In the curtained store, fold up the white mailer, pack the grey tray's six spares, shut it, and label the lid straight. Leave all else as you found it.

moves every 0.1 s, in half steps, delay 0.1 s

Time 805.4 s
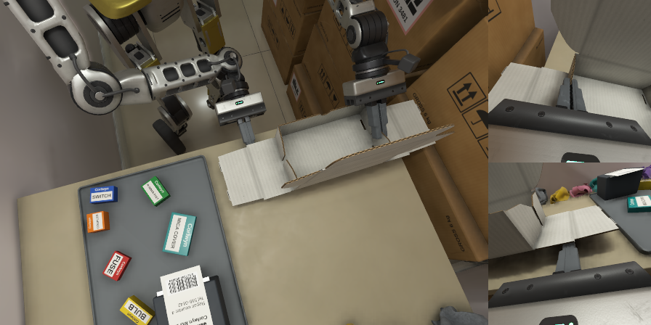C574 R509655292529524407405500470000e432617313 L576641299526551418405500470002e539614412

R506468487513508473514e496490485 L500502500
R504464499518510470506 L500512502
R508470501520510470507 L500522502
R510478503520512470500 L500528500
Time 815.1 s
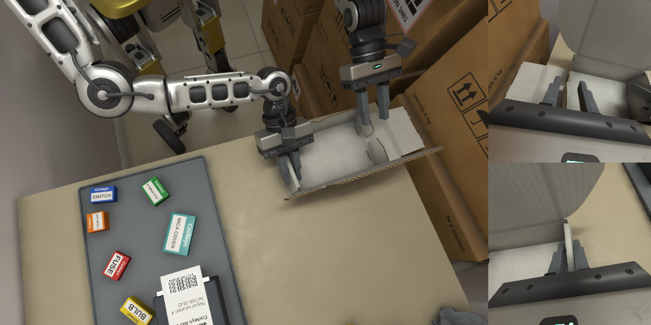C574 R530653277525565429406498465015e445605306 L574639309527558423406500467034e539615420

R500502500498502498490
hold
hold
hold
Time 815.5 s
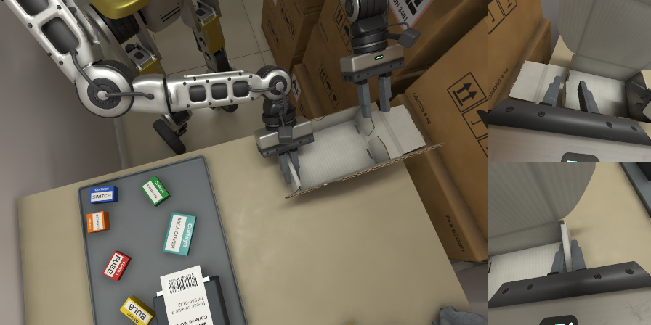C574 R530652277525565428406500467009e445605306 L574637311527559424406500467034e540615421

hold
R469492486 L461494503500494500486
R439484470498500500506 L420488508498490500474
R424476462e427494457 L398486512496486498500
R431478467e434490462 L408488513496486498500
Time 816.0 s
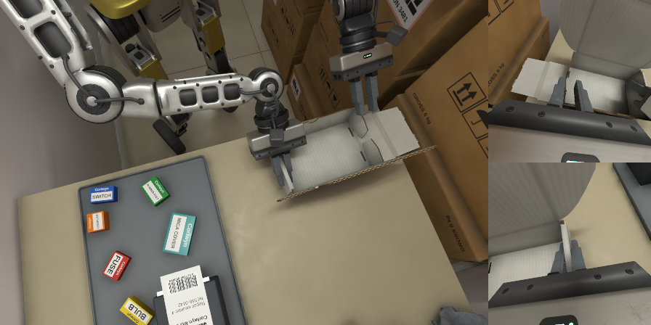C574 R524651274525564428406500467009e439606303 L566636311530558424407500463005e535618422

R458486481 L444494509e475514507
L482498502e519492508
R496498500 L500502500500498500495e531484508
R473490491 L487514504492496497500e490506515
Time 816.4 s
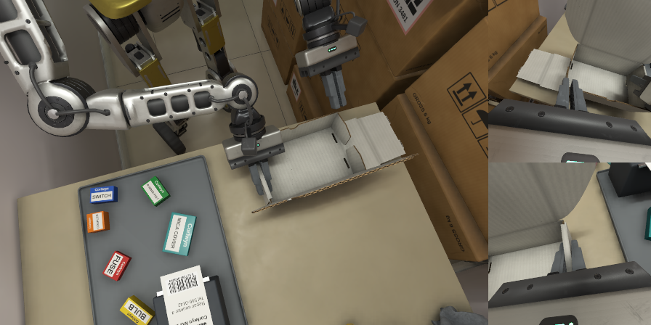C574 R514647270525564428406500467009e429604297 L553634313535557425410500457005e529622424

R442480477 L472526511485492492500e446526526
R425476471 L478542513477490487500
R429476471 L496554514472488484500
R456486481 L507564507472490484500
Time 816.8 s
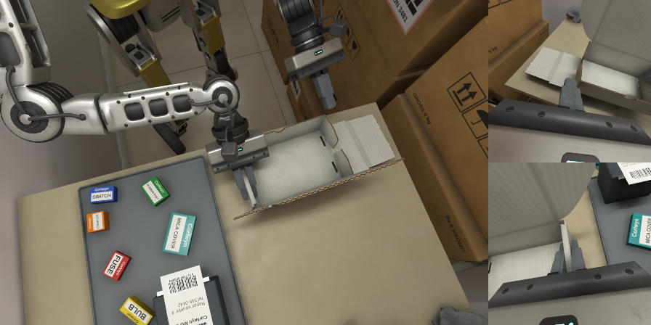C574 R504644266526564428406500466009e419602293 L550639315542547422412500453000e521625429

R485494492 L510564497474494485500
L513556473481496488500
L516544450489498493500
L520524434494500497500
